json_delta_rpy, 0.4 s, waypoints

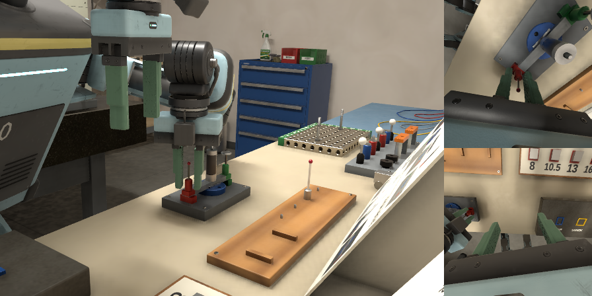R 440 -131 212, 0 0 -100, 0 -100 0, 70. L 435 58 58, 1 0 -100, 98 18 1, 22. Camera 696 -588 310, -29 92 -26, 95 31 4

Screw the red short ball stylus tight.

{"left": {"position": {"x": 0.1, "y": -0.1, "z": 0.0}, "rotation": {"roll": 0.0, "pitch": 0.0, "yaw": 16.5}}}
